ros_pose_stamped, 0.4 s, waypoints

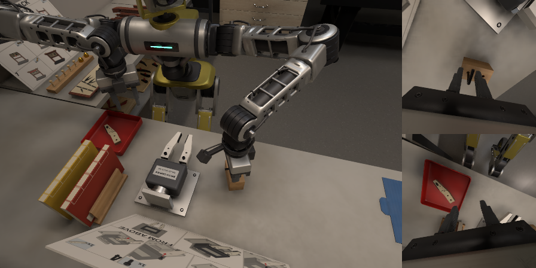R 291 -78 152, 0 -1 -100, -46 89 0, 50. L 448 281 74, -1 3 -100, -95 -31 0, 28. Base. Camera 774 269 638, -62 -14 -77, -18 98 -4
right_pose: {position: {x: 0.2908, y: -0.0778, z: 0.1515}, orientation: {x: 0.239, y: -0.971, z: 0.003, w: 0.000}}
right_gripper: {position: 0.0503}
left_pose: {position: {x: 0.4483, y: 0.2812, z: 0.0744}, orientation: {x: -0.808, y: 0.588, z: 0.011, w: 0.008}}
left_gripper: {position: 0.0277}
base: {forward: 0.0000, left: 0.0000, turn_left: 0.000}

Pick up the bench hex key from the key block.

right_pose: {position: {x: 0.2914, y: -0.0769, z: 0.1513}, orientation: {x: 0.236, y: -0.972, z: 0.002, w: 0.000}}
left_pose: {position: {x: 0.4484, y: 0.2814, z: 0.0745}, orientation: {x: -0.808, y: 0.588, z: 0.011, w: 0.008}}
left_gripper: {position: 0.0000}
base: {forward: -0.0003, left: 0.0000, turn_left: 0.000}
